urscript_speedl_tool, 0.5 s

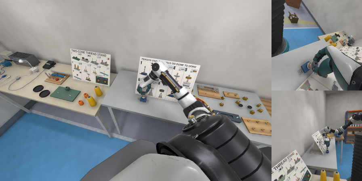R 60 585 469, 0 100 0, -97 0 -24, 17, tips 15 29 124, 23 60 125, 7 63 125, -10 43 56, -22 42 51. Base. Head -32 50. Camera 688, 0 77 64, 100 0 0

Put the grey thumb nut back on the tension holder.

speedl(in_tool([0.000, -0.001, 0.006, 0.00, 0.00, 0.00]), a=5)
rq_move(248)
set_thumb([0.000, 0.000, 0.000])
set_index([0.000, 0.000, 0.000])
set_middle([0.000, 0.000, 0.000])
set_ring([0.000, 0.000, 0.000])
set_little([0.000, 0.000, 0.000])
set_base([0.000, 0.000, 0.000])
set_head([0.00, 0.00])
